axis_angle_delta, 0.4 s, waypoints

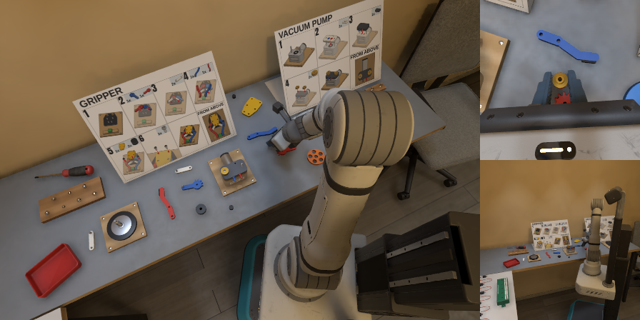R 183 -398 838, 41 -27 -87, -55 -83 0, 23. Base. Camera 196 114 1651, 10 -46 -88, -99 -14 -3

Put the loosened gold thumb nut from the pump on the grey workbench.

position: -0.1 -0.6 0.3; rotation: 0.58 0.80 -0.13 11.2; gripper: 1.3
base: -0.1 0.0 0.0
